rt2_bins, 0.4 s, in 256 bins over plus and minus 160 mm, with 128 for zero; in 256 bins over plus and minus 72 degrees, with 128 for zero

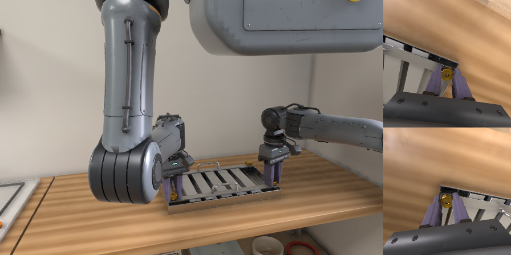R 295 -148 52, 0 0 -100, -42 91 0, 26. L 280 181 52, 0 0 -100, -25 97 0, 26. Base. Camera -473 260 458, 95 -18 -26, -19 -98 -3

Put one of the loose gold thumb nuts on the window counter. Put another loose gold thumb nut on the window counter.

0 129 128 128 128 128 220 214 128 128 128 128 128 219 215 128 128 128
